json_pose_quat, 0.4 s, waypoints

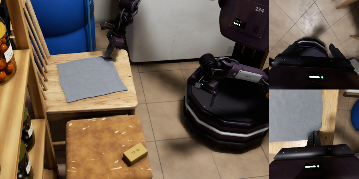R 423 -561 493, 35 -24 -91, -55 -83 0, 2. L 372 -46 462, 0 0 -100, 0 -100 0, 110. Camera 1468 342 1586, -59 -41 -70, -60 80 3
{"right": {"position": [0.423, -0.561, 0.493], "rotation": [0.064, 0.934, -0.282, 0.208], "gripper": 0.002}, "left": {"position": [0.372, -0.046, 0.462], "rotation": [0.001, -1.000, 0.000, 0.001], "gripper": 0.110}}

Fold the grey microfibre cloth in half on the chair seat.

{"right": {"position": [0.482, -0.525, 0.542], "rotation": [0.064, 0.934, -0.282, 0.207], "gripper": 0.000}, "left": {"rotation": [0.001, -1.000, 0.000, 0.000]}}
